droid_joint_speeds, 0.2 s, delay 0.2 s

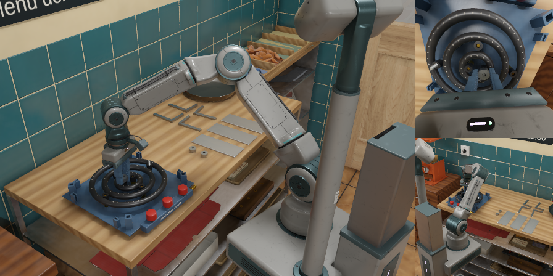R joints -5 44 55 89 -38 68 -138, 485 354 77, 0 0 -100, -43 90 0, 26. Torso joints 456. Base. Camera -450 825 845, 64 -56 -53, -65 -76 0

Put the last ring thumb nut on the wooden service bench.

[0.06, 0.07, 0.16, -0.01, -0.11, 0.10, -0.54, 0.81, 0.000, 0.000, 0.000, 0.00]
